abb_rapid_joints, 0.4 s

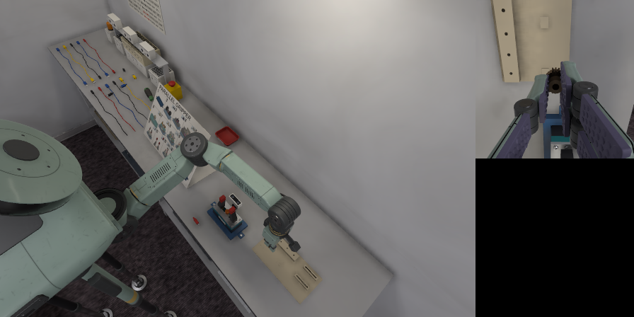R joints 4 112 85 90 68 94 1, 555 -419 159, 0 0 -100, -99 11 0, 10. Torso joints 610. Base. Camera 215 -531 1094, 45 39 -81, 68 -73 3
MoveAbsJ [4.1,111.6,85.4,89.5,68.2,94.2,1.0], vmax, fine, tool0;
g_MoveTo 10.3;
Set_torso [609.6];
Set_base [0.0,0.0,0.0];

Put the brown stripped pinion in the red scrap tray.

MoveAbsJ [-7.4,111.1,81.2,93.6,68.0,96.8,7.2], vmax, fine, tool0;
g_MoveTo 0.2;
Set_torso [611.0];
Set_base [0.0,0.2,0.0];
